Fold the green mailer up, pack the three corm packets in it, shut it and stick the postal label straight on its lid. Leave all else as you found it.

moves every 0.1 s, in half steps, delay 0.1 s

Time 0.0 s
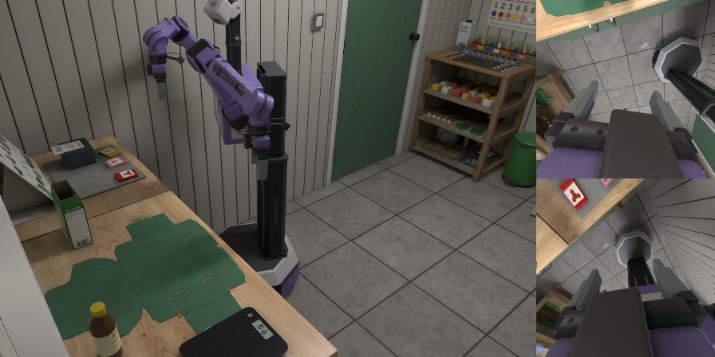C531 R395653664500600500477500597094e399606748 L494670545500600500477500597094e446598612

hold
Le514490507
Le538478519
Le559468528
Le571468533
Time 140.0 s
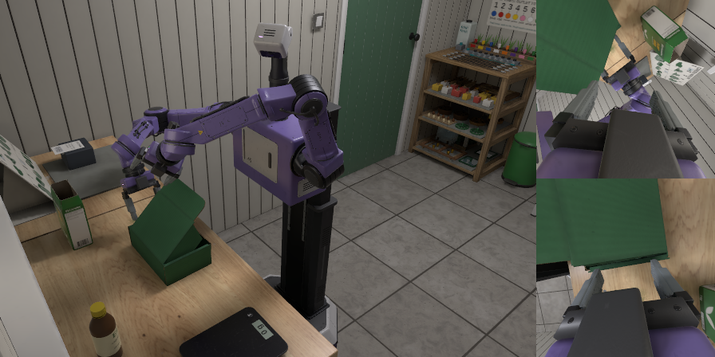C531 R407703531529589465422501437086e395665633 L417658519446570547419443492094e525595508

R504516499e501516498 L560568546
R500518500 L557578543
R499518498 L552588540500500500500
R499516498 L545596536
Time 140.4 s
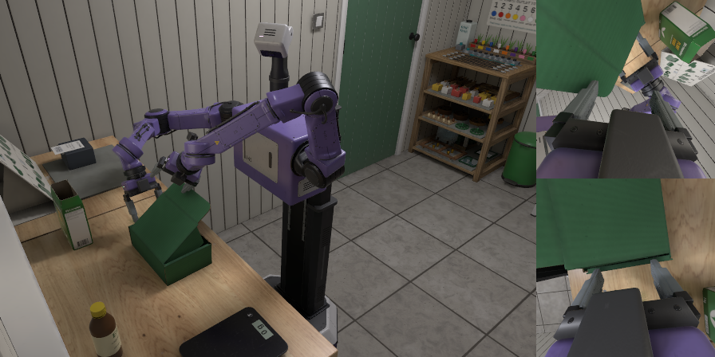C531 R407705531529589465423500437086e395668633 L427671527446570546419442492094e531593508

L537602531
L527606524
R498516501 L519606516
L510590508
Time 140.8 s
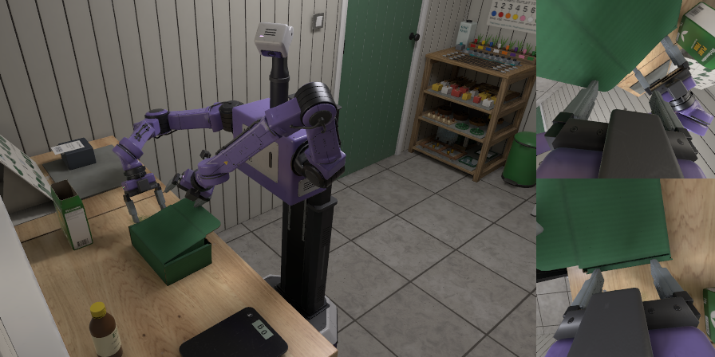C531 R407705531529589464423500437086e395668633 L434691533445570546419442492094e527599497

L500568500
L493544496499498502500
L488532495495500503500
L488526493493500506500
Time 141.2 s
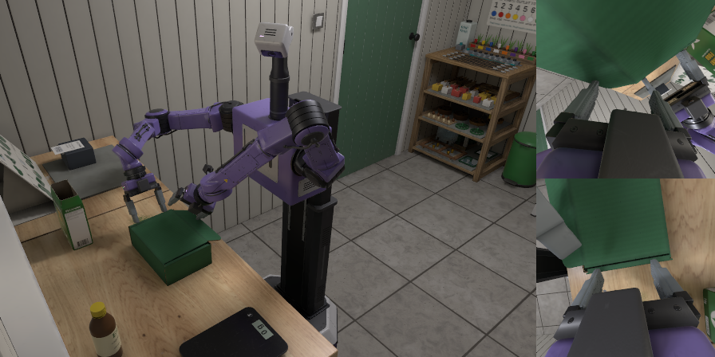C531 R407705531529589464423500437086e395668633 L434700533444569546420441492092e524605490

L485522490494500508500
L482516486496498507500
L482512486496498507500
L486518493494500508500
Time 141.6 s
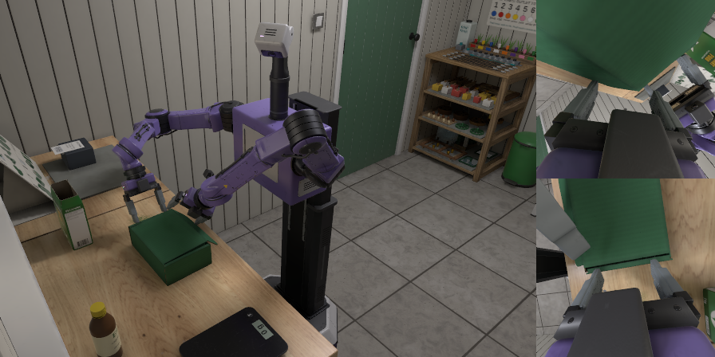C531 R407705531529589464422500437086e395668633 L432703532442569543422438494094e522609486

L488526501494500510500
L489528505494500508500
L486520504496500507500
L488510501
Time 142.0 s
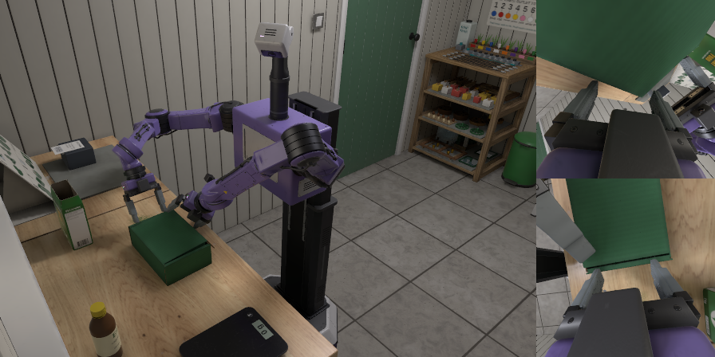C531 R407705531529589464422500437086e395668633 L432707533439568541424435496094e521614481

L489502497
L490492494
L490484492
L492472492
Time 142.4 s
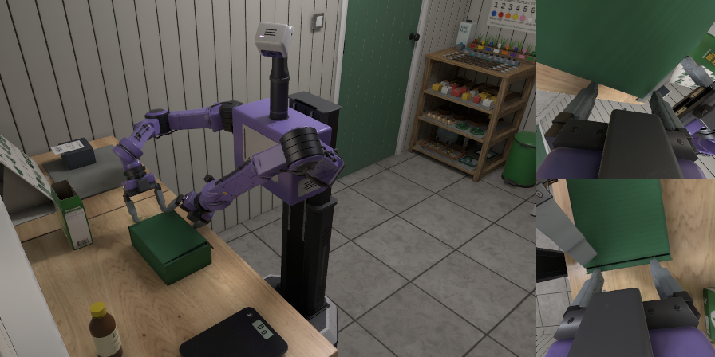C531 R407705531529589464422500437086e395668633 L431707533439568541425434497094e520616480

L491462490
L487452489
L482448486
L476444481497498503500
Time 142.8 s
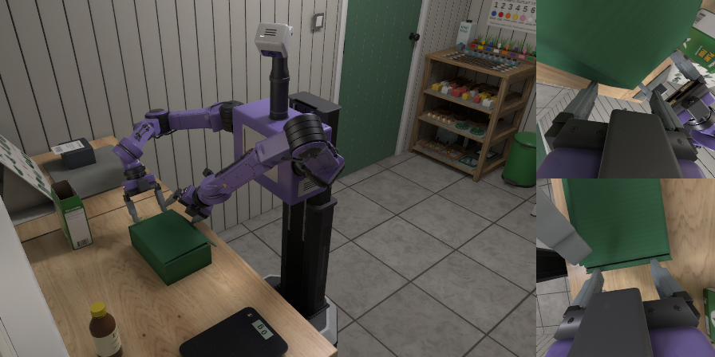C531 R407705531529589464422500437086e395668633 L430700532439567541425434497094e522610484

L476446480
L473454478495500505500
L473468478
L473486478497500505500
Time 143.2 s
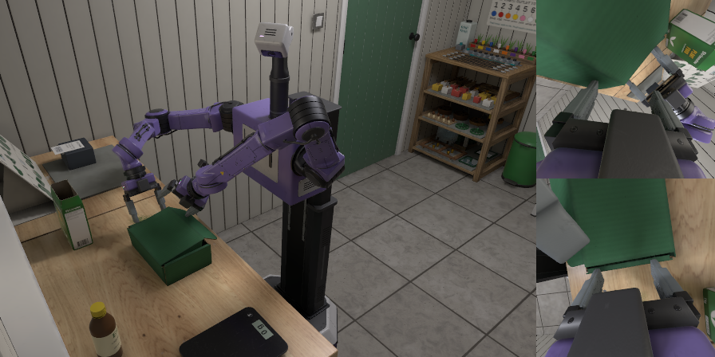C531 R407705531529589464422500437086e395668633 L427691530437567540426433498094e525603492

L475500478
L480504480
hold
hold
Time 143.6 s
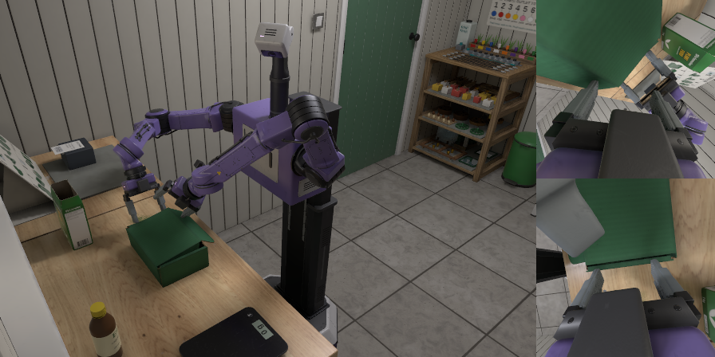C531 R407705531528589463422499437087e395668633 L424691527437567539426432498094e524603493

L491500496
hold
L495502497501502502500
R502516501 L510510499507506494500
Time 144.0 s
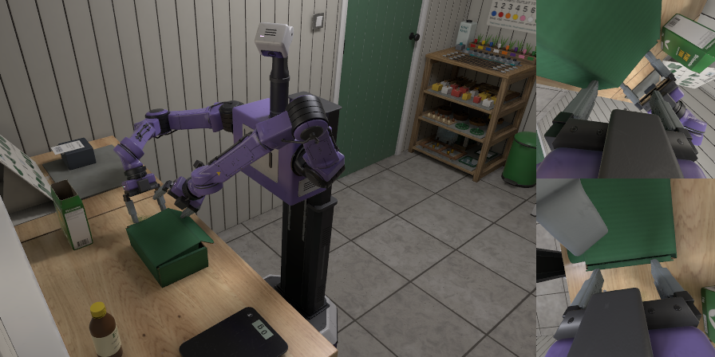C531 R407705531527589463422498437087e395668634 L424691527437567539426432498094e524603493

R502518499 L530522502512508484500e498498507
L539534508512508482500e495500503
R502518499506498498500 L537540515509504487500e494506493
L527546516
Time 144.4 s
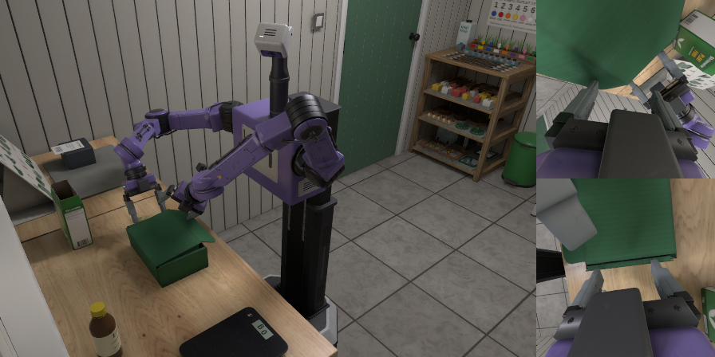C531 R407706531528589463422498437087e395668634 L429695528444569546421438497094e523603493

L520548513
L507540504499500502500
L497528497497500505500
L487516489495500505500
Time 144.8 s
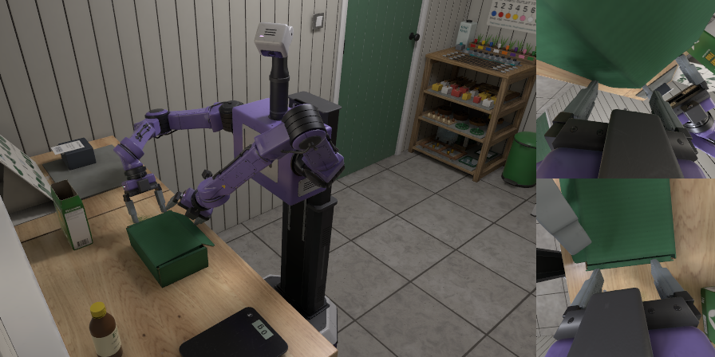C531 R407706530528589463422498437087e395668634 L433702530445569547421439497094e522607489

L485512490495500505500
L486518495494500508500
L490526503494500508500
L491526506494500508500
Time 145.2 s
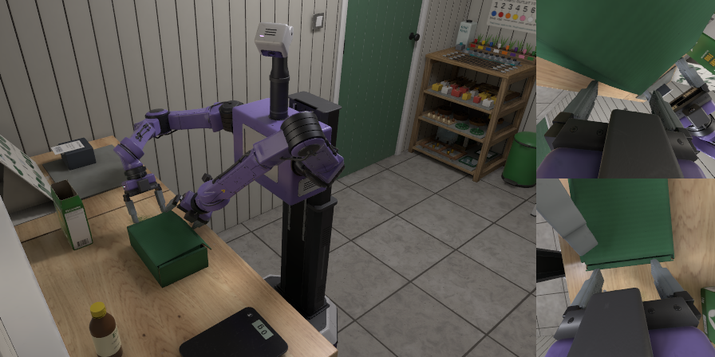C531 R407706530528589463422498437087e395668634 L431705530442568545423436499094e521610485

L489520505496500507500
L488510503
hold
hold
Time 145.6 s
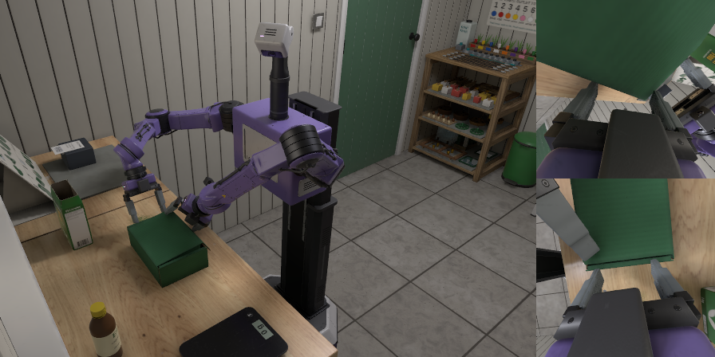C531 R407706530527589463422498437087e395668634 L431708531440568543425434500094e520615480

hold
L487504497
L485506498
L482502496
L482496496
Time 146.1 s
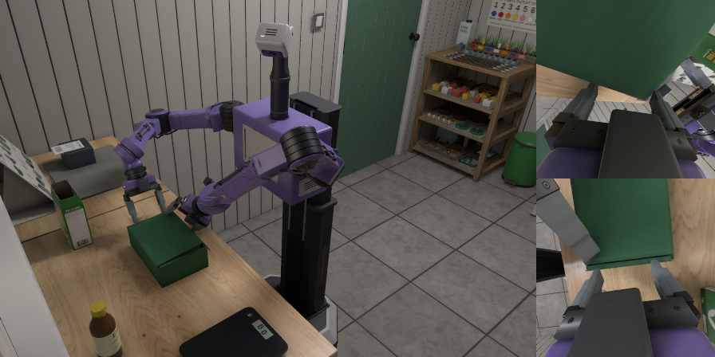C531 R407706531527589463422498437087e395668633 L430708531440567543425433500094e520616480

L482488496
R502518501 L484480496
L486476495
L488472495
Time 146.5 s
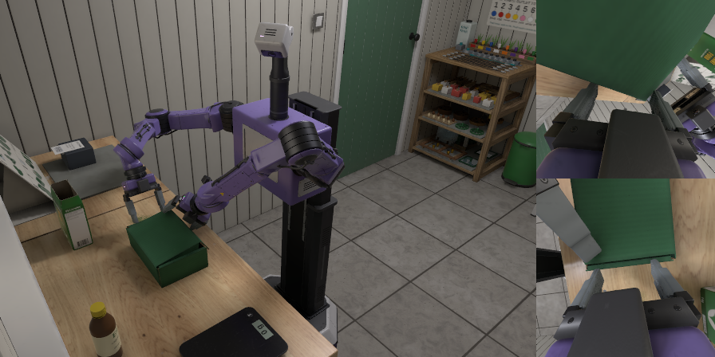C531 R407706530527589463422498437087e395668634 L429706531440568543425434500094e520614482

L490470494
L490470494
L490480494
hold
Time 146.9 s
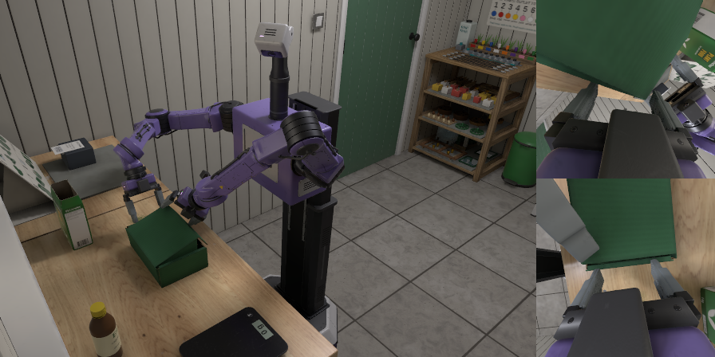C531 R407706530527589463422498437087e395668634 L428701530440568543425434500094e521609486

hold
hold
hold
L491488496
L488478493
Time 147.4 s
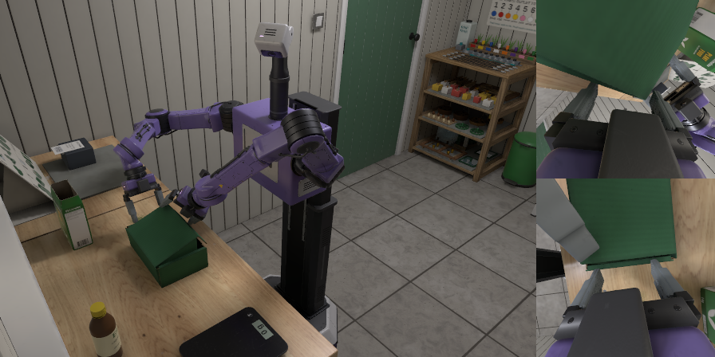C531 R407706530527589463422498437087e395668634 L428700530440568543425434500094e521608487

L485472492499500502500
L485472490
L485472490497500503500
L484472488
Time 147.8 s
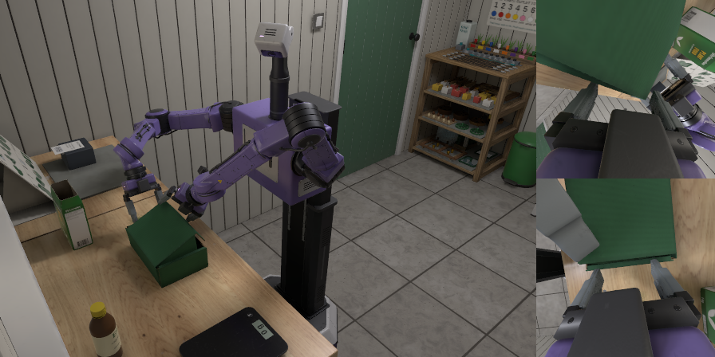C531 R407706530527589463422498437087e395668634 L427696529440567543425433500094e522606490

L486474487497500503500
L486478485499500504500
L484484486
L484490486499500502500
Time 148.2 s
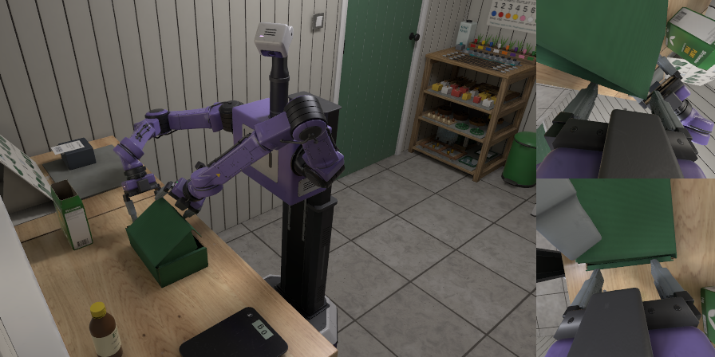C531 R407706531528589463422498437087e395668634 L425692528439567542426433501094e523603493

L481498484
L481502482
L484506486499500502500
L491504490
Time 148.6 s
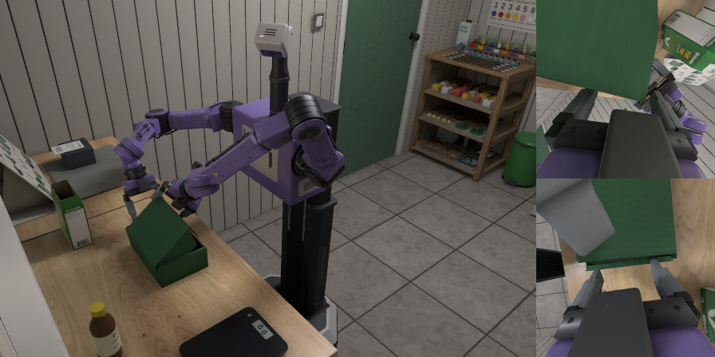C531 R407706531528589463422498437087e395668634 L423691526439567542427432501094e522603493

hold
hold
hold
L503506495499500498490
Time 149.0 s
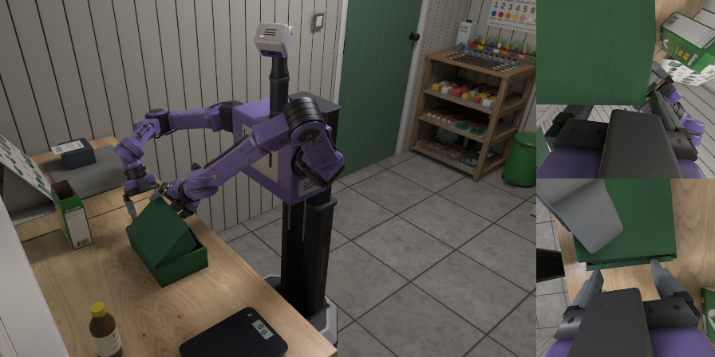C531 R407706531528589463422498437087e395668634 L422691525438566542427431501094e522604492

L509514494501500498478
L511518495505500495500
L510520497506500492490
L505520497507500488492
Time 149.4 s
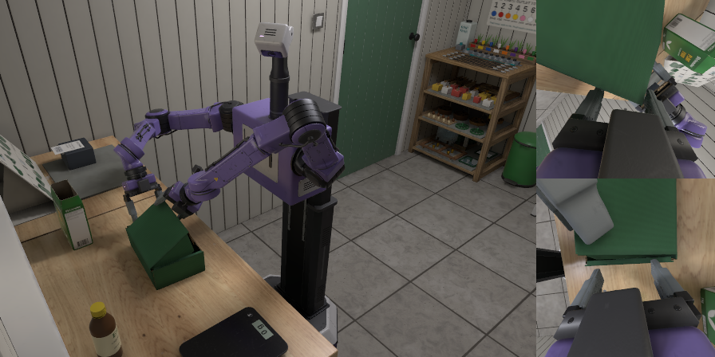C531 R407706530527589463423497437087e395668634 L424693524439567543426433500063e522604491

L503522497509500487495
L506518500512500482500
L511514501515500479488
L518510504523500469500
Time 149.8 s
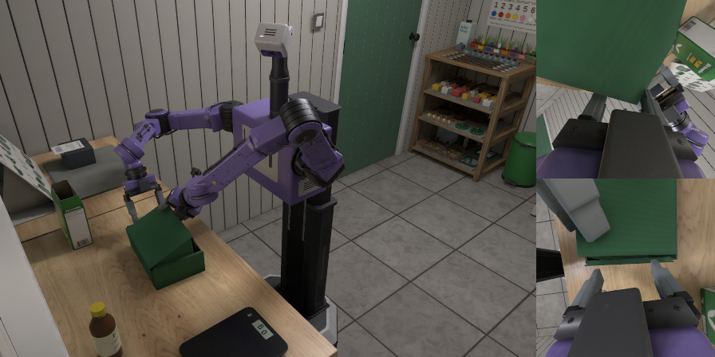C531 R407706530527589463423497437086e395668634 L425696524445569547420440496054e520605492

R501516502 L523510502530500459493
R501508502 L523514500537500446500
R501496502 L515516496544500441497
R496484507 L506520492547500438500
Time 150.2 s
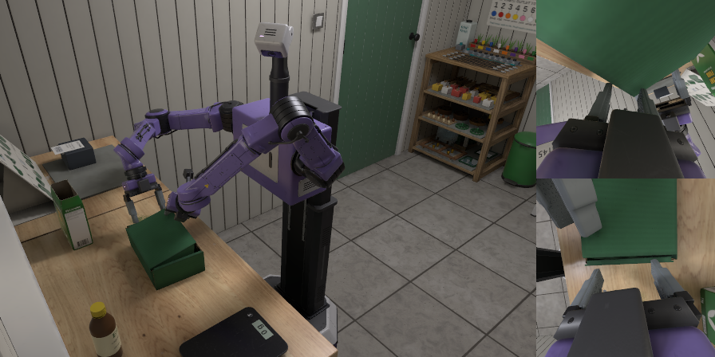C531 R407706531527589463423498437087e395668634 L429698525463570561408463486044e515605496

R493474512 L506520490546500438500
R492476510 L514520492539502446500e446564475
L524520496532502456500
R501496502 L520516499520500474500
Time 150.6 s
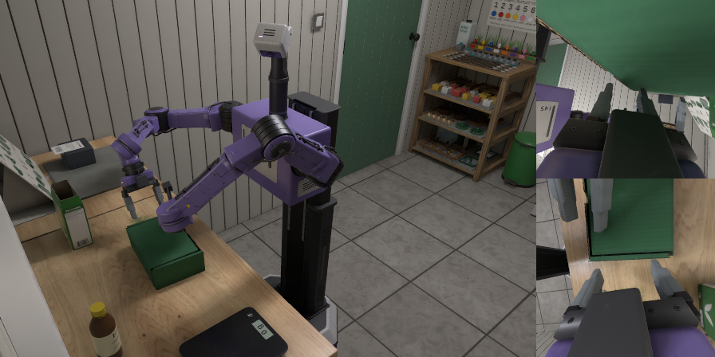C531 R406702532528589465423500437086e395666634 L431701523487560579402502482044e504615492

L510508499
L506508500503500495500
hold
hold
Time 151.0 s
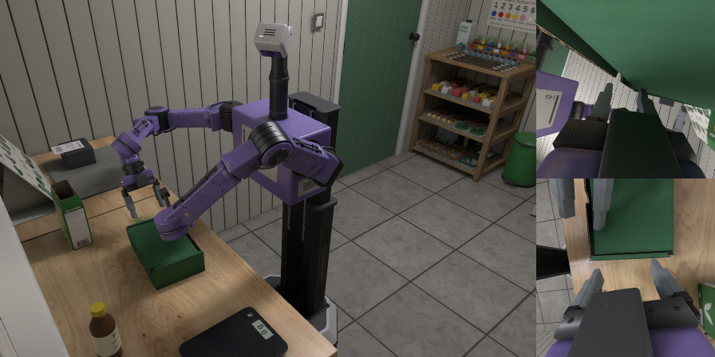C531 R406702532529589465423500437086e395665634 L432702523491555583402511482045e502619490

hold
R495484505502506499490 L502482501
R493466512504516499479 L503454497498502499500
R488440526512542497500e500464523 L514416482490512511500
R490426540517566493490e503452534 L534396464481526524504e531464508
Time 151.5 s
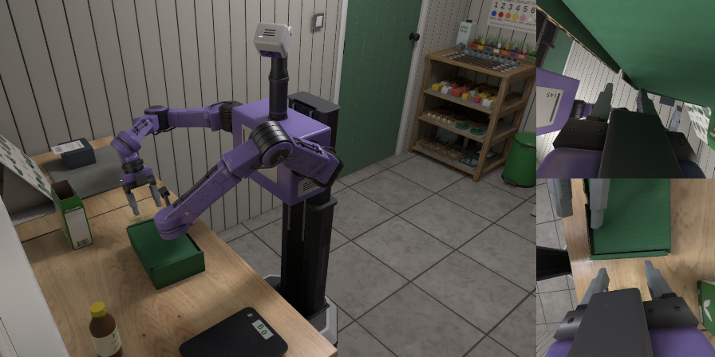C531 R405698533527590465419502441065e395662636 L433697522492556583402511482044e505615491

R493422558521584492500e508442545 L560406438472536534500e576438513
R498430571523588492490e512440553 L582432418467542540500e585444506
R503442580525590491500e516444558 L596454402466544542500e593450500
R509454587525590491489e520452559 L601466396468546542500
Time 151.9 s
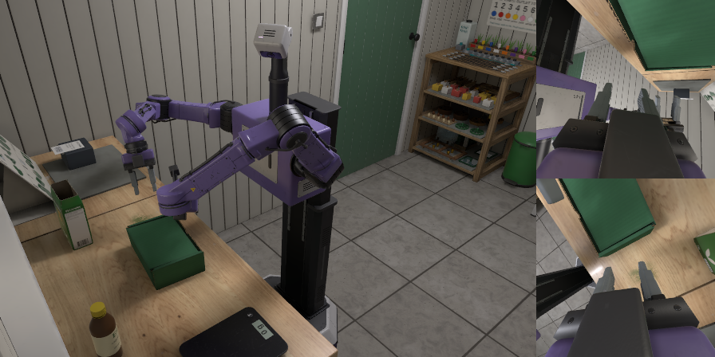C531 R403687542515593466402509481045e396655642 L441683514495566575400493500048e516607492

R512460590525590491500e523454556 L601470396468546542500
R515464593525588491494e524460551 L601470398468546542504
R515466595527588491500e526462549 L601470398465546540500
R515468593525586491500e526466543 L598470401465546540500
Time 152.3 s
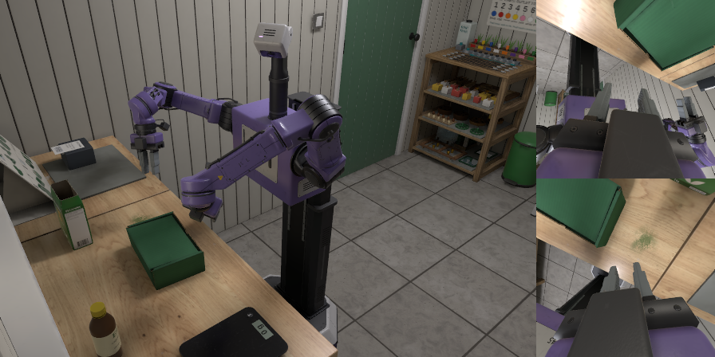C531 R405679558503597474408513537028e400646653 L459677495495579561409470530053e534601492

R511472578523578492500e521470532 L582476418470542535503e611518483
R508478560519568493500 L564482437475538530500e622570436
R506484546519560493500 L549486450478532527500e624618407
R506486538521566492500 L541488452475534531500e617650404
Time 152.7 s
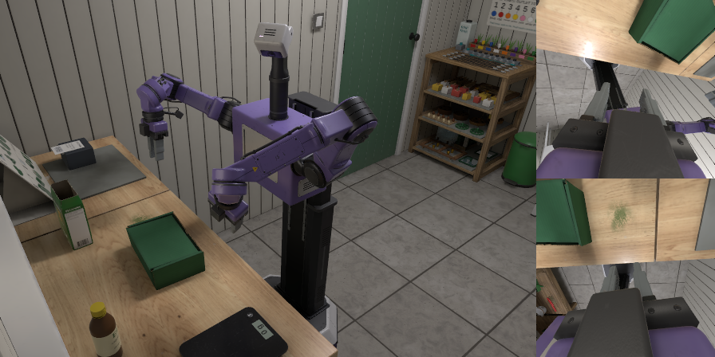C531 R407673572498599487437509577028e404641660 L475672481490587547429460558055e555604488

R507486535523574492500 L537488453472536536500e596652427
R505490528517560495500 L528492466477530529500e561612457
L514494482486516516500e528560480
R498500507504510499500
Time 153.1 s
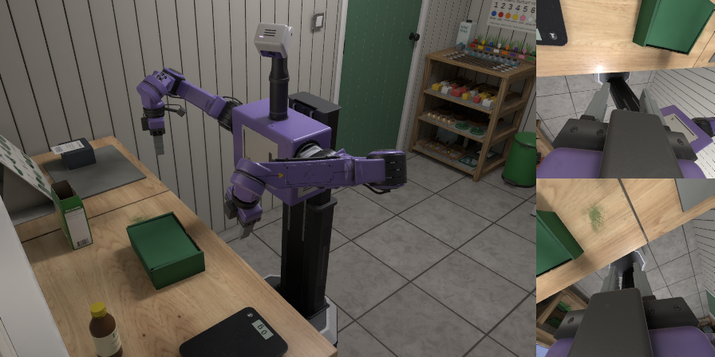C531 R408671578499600499474501597028e406637661 L482670473480591537451458576055e573629474

hold
hold
hold
B500500497
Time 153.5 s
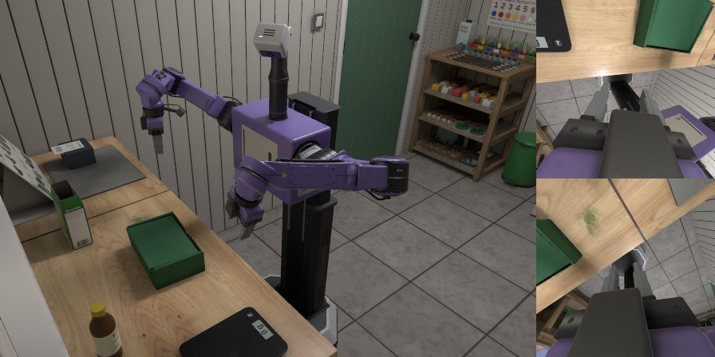C531 R408671579500600501478499598028e406636660 L482670472479591535453460579055e574631474

R502500499 B500500492
B500500485
L499500502 B500500478
R499500502 L499500502 B500500470
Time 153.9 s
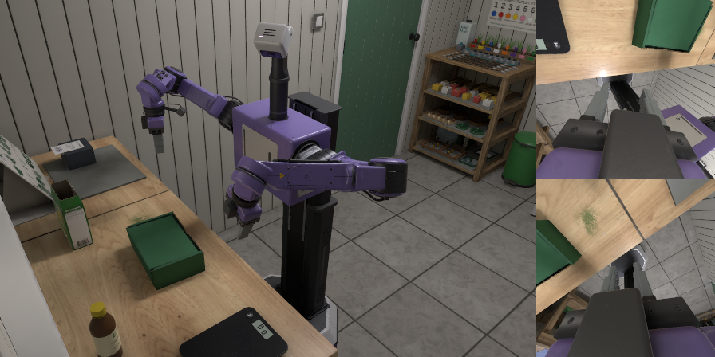C531 R408671581500600501480499598028e408636663 L480670473480591535455459579055e572631473

B500500463
B500500457
L498500501 B500500451
R501500502 L498500501 B500500445
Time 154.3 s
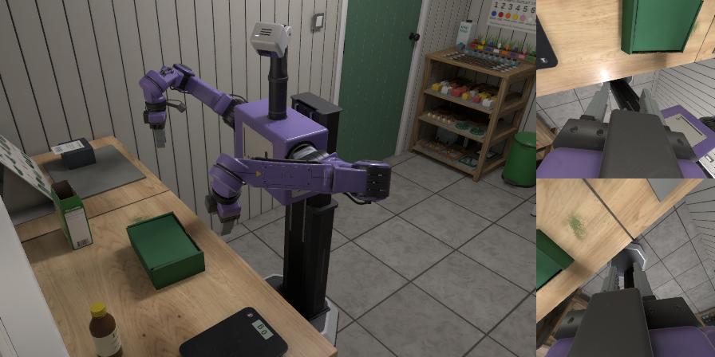C531 R407671593500600501490499599028e415636673 L468670478484591537463459583055e560631468

B500500440
B500500435
B500500430
R501500502 L501500502 B500500426
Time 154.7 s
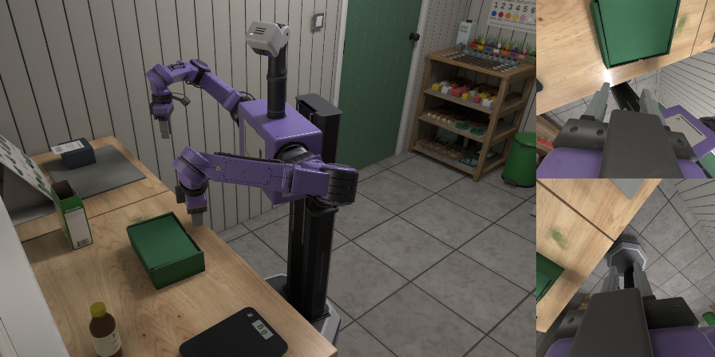C531 R410671614500600501509499600028e435636694 L447670490491591540479459589055e531631462

L499500502 B500500422
B500500419
B500500415
B500500413
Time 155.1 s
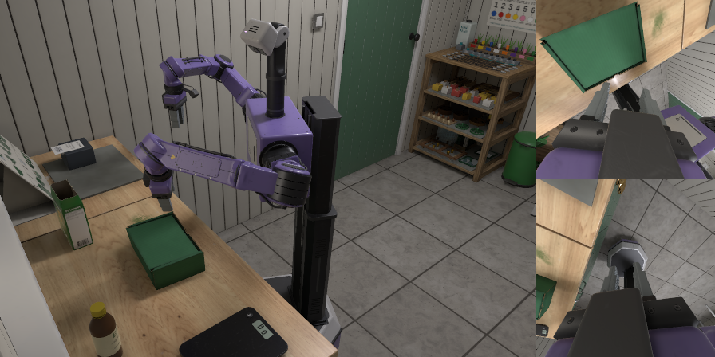C531 R416671635500600501528499596028e454636707 L428670506499591541497459591055e509631462

B500500411
B500500411
B500500410
B500500410
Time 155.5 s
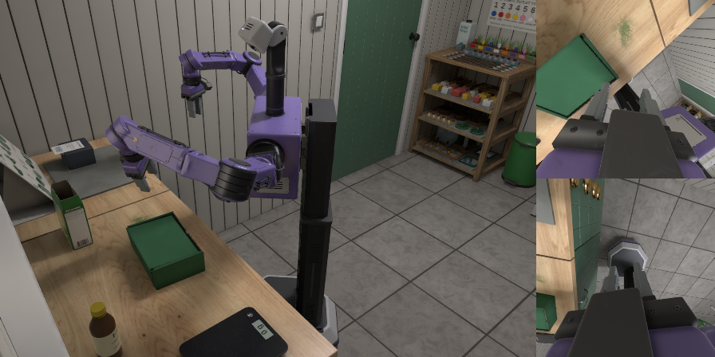C531 R430671660500600501551499586028e484636720 L409670532509591540520459589055e477631469

B500500410
B500500412
B500500413
B500500416
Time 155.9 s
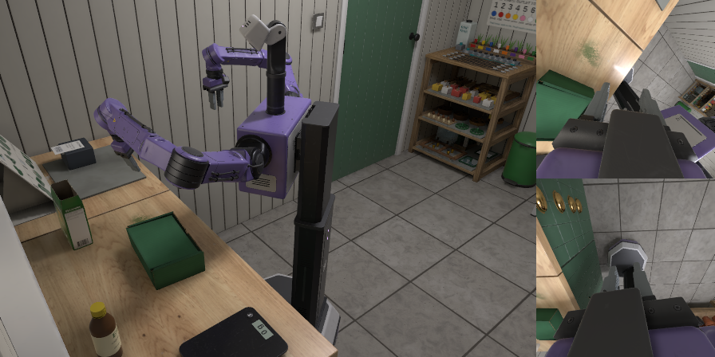C531 R450671680501600501571499570028e518636724 L398670561519591536542459581055e447631484

B500500418
B500500422
B500500426
B500500430
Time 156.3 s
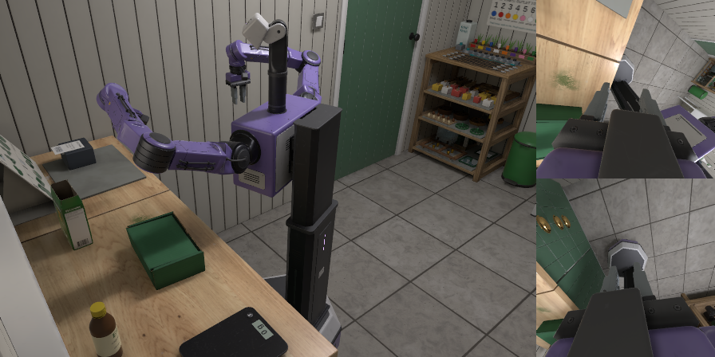C531 R472671694501600501586499551028e549636721 L394670591527591530560459569055e424631504

B500500435
B500500440
L499500498 B500500446
B500500452
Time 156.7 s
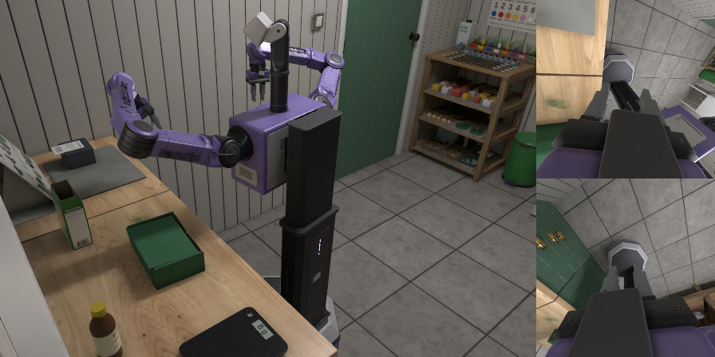C531 R495671702501600500595499532028e577636711 L396670617532591524573460555055e406631527

B500500458
R498500499 L499500498 B500500465
B500500471
B500500478
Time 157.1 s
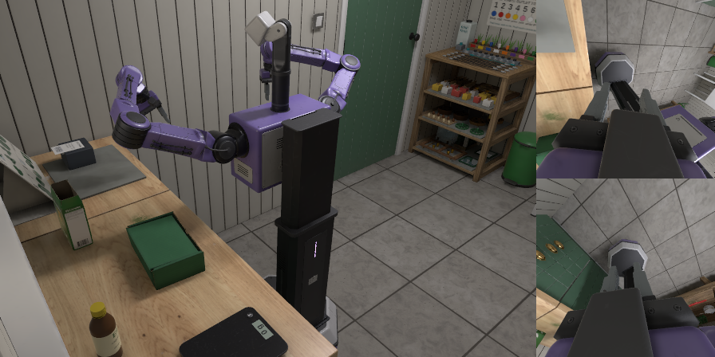C531 R506671704501600500597499522028e587636706 L399670629535591521578460547055e401631537

L499500498 B500500485
R498500501 B500500492
B503500498
L499500498 B511500503
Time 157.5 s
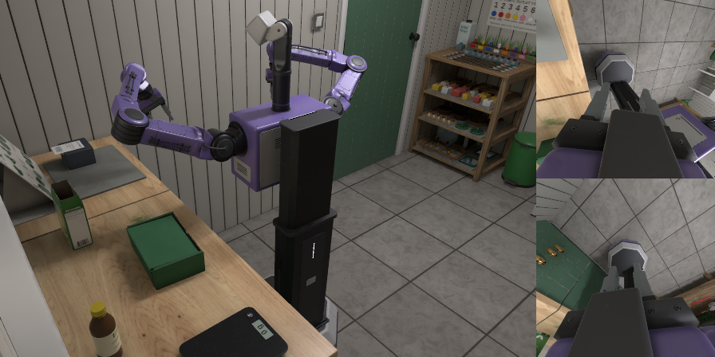C531 R511671704501600500598499518028e592636702 L401670635536591519580460543055e398631543

B522500506
B534500509
B544500511
B553501514
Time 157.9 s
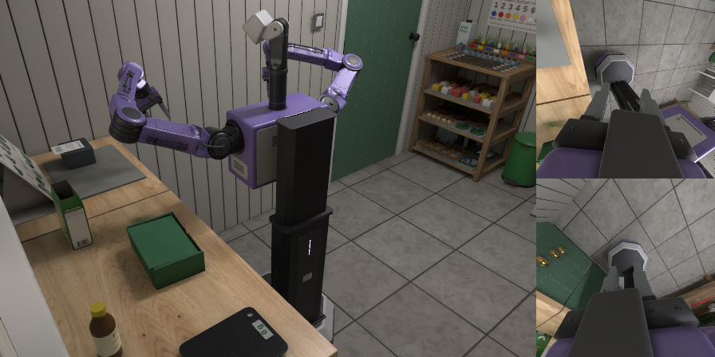C531 R506671710501600501598499519028e586636710 L397669639535591520580460544055e394631548

B560501515
B566501516
R498500501 B569501515
B571501517
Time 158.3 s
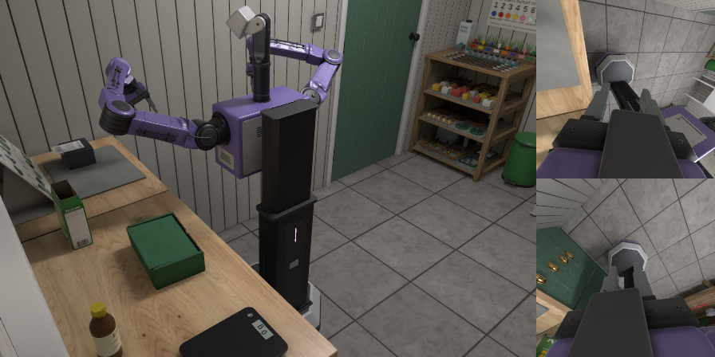C531 R483671731501600501597499523028e561636738 L378670656535591521578459548055e378631566

B570501516
B568501516
B563501515
B557501514
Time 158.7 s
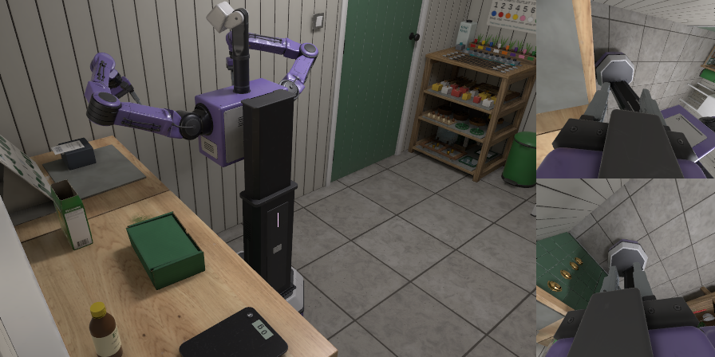C531 R462671750501600500596499527028e543636757 L360670670534591522576459551055e367631578

B549501511
B540501509
B529500506
B518500503
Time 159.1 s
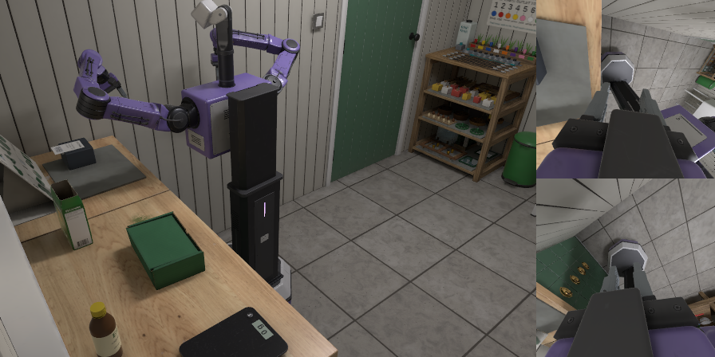C531 R444671765501600500595499531028e525636774 L345670682533591524574459554055e355631590

hold
hold
hold
hold
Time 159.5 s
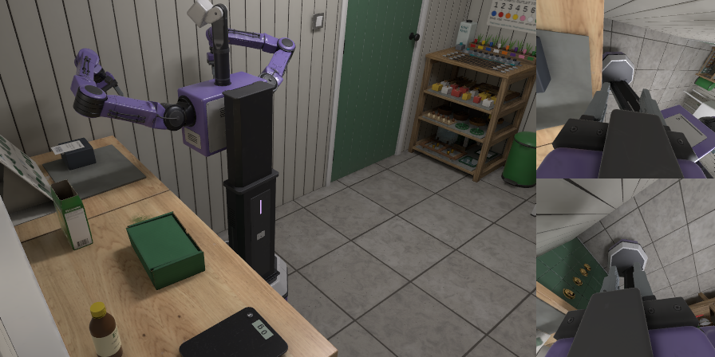C531 R441671768501600500595499531028e521636778 L342670684533591524573459554055e352631593

hold
L477500485e494522493
L455496464e488546487
L423494438e483568482
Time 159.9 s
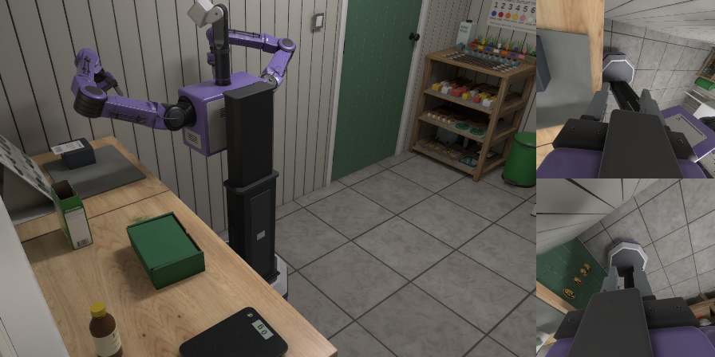C531 R441671768501600500595499531028e521636778 L341670683533591524574460554055e352632592

L400494419e482574486
L382494407e487564489
L377494405e493540496
L379492404e493510506
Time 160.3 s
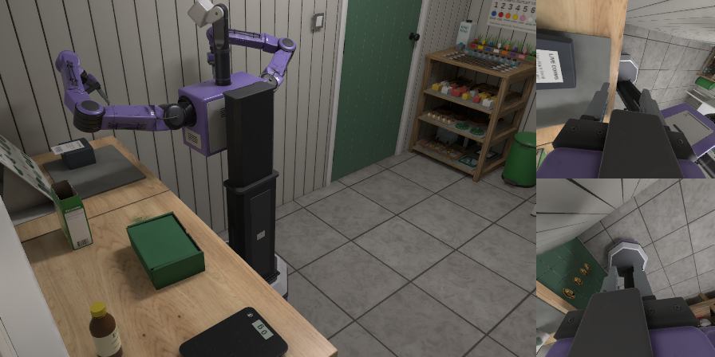C531 R441671768501600500595499531028e521636778 L325669670533591524573459554055e349645589

L381490406498502501500e495486514
L380488406e491470527
L380494408e489460538
L390524416
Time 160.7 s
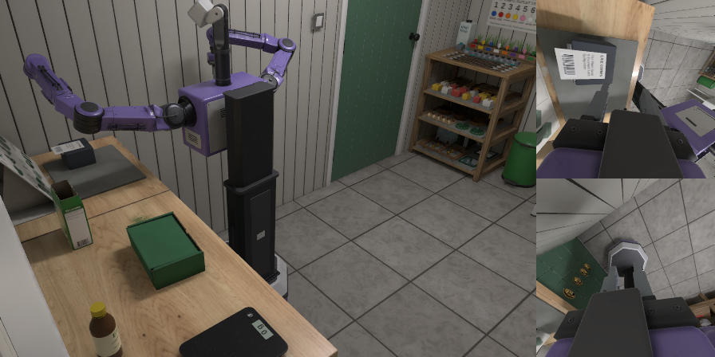C531 R441671768501600500595499531028e521636778 L304667653534591524573458554055e348644591

L408558427
L439590452
L469602475
L490592492
